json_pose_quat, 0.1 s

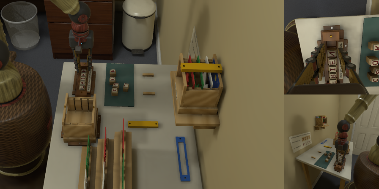R 319 183 861, 0 0 -100, 99 14 0, 31. Camera 628 -911 1979, -3 66 -75, 99 12 6
{"arm": {"position": [0.319, 0.183, 0.861], "rotation": [0.000, 0.657, 0.753, 0.000], "gripper": 0.031}}

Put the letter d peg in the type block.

{"arm": {"position": [0.330, 0.180, 0.879]}}
